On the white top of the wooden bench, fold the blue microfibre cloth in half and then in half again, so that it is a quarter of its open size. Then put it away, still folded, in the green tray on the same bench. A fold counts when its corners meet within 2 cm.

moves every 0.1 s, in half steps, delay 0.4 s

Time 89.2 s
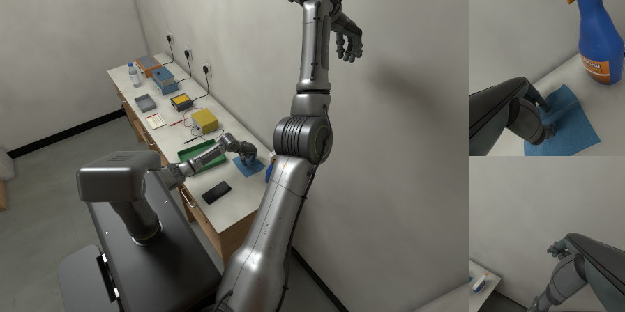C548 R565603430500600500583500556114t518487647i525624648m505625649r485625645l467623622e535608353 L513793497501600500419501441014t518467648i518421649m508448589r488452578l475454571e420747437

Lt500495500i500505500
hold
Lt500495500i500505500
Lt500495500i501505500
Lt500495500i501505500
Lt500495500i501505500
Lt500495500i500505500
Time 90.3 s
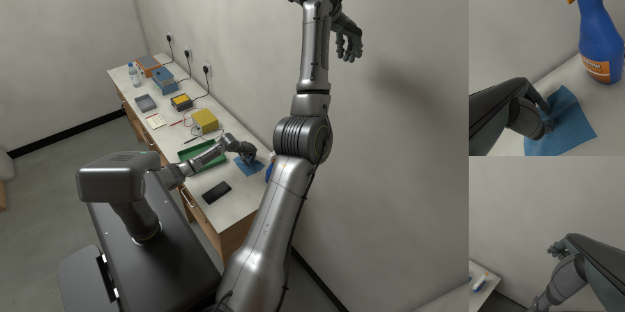C548 R565603430500600500583500556114t518487647i525624648m505625649r485625645l467623622e535608353 L513793498501600500419501441001t518458648i519431650m508448589r488452578l475454571e420747437

Lt500492499i501507498
Lt500493499i500504499
Lt502482494i503516494m500500498r500500498l500500498
Lt504469487i506530487m500501496r500500496l500500497
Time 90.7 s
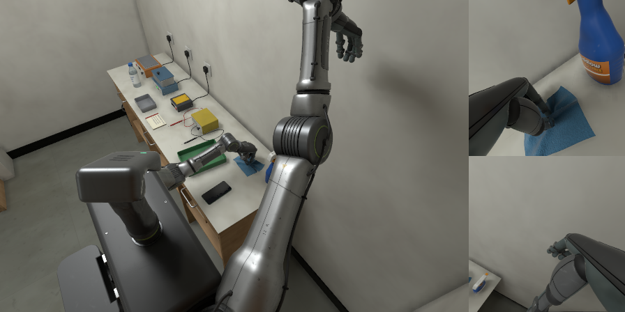C548 R565603430500600500583500556114t518487647i525624648m505625649r485625645l467623622e535608353 L513793498501600501419501441000t518454649i519436650m508448589r488452578l475454571e420747437

Lt505460480i508539480l501500497
Lm500500496r500500497l501499497
Lm500500496r500500497l501499497
Lm500500496r500500497l501499497
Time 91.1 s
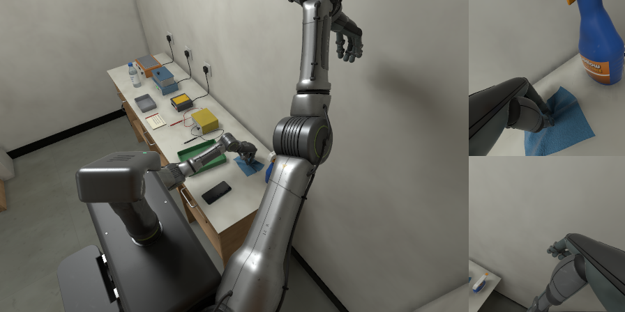C548 R565603430500600500583500556114t518487647i525624648m505625649r485625645l467623622e535608353 L513793497501600501419501441000t518453650i519436650m508448588r488452578l475454571e420747437

Lm500500496r500499497l500500497
Lm500500496r500499497l500500497
Lm500500496r500499497
Lr499499497l500499498
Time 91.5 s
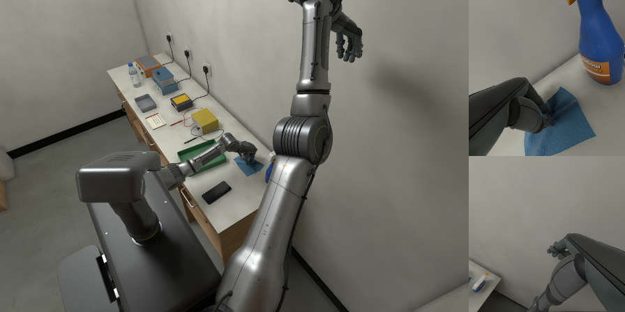C548 R565603430500600500583500556114t518487647i525624648m505625649r485625645l467623622e535608353 L513793498501600501419501441000t518453649i519437650m508449582r488452573l475453566e420747437

L498500498m500499498l500499498
L498486498r499499498
L498470498m500498498r500498498l500499499
L498456498
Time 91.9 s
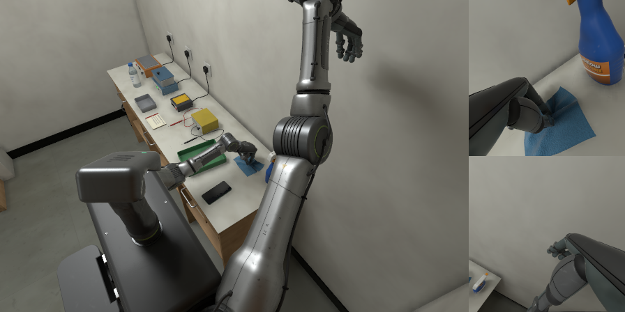C548 R565603430500600500583500556114t518487647i525624648m505625649r485625645l467623622e535608353 L513793498501600501419501441000t518453649i519437650m508449578r489451570l475453563e420747437

L500446496l500499499
L500444496
L500448496
L500462498500500502500
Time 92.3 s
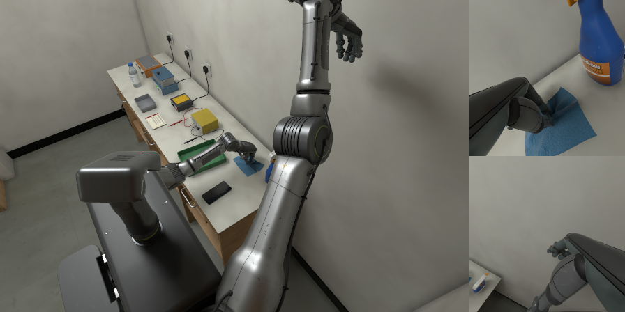C548 R565603430500600500583500556114t518487647i525624648m505625649r485625645l467623622e535608353 L513791498501600500419501441000t518453649i519437650m508447575r488449567l474451561e419746438

L500476498
hold
hold
hold
